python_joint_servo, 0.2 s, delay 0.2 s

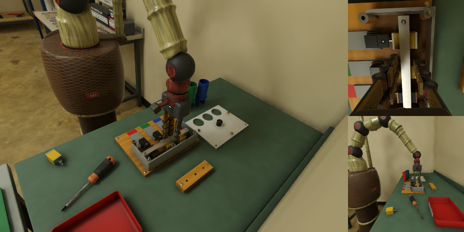R joints -23 31 35 79 0 36 -84, 591 241 63, -1 -1 -100, 95 30 -1, 28. Torso joints 300. Base. Camera 1033 9 581, -68 36 -64, 40 91 9
arm.servo_j([-0.405, 0.535, 0.607, 1.384, -0.004, 0.621, -1.466])
arm.gripper.move(0.028)
torso.move(0.300)
base.move(0.000, 0.000, 0.000)

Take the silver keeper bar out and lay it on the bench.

arm.servo_j([-0.407, 0.535, 0.612, 1.387, -0.008, 0.608, -1.461])
arm.gripper.move(0.011)
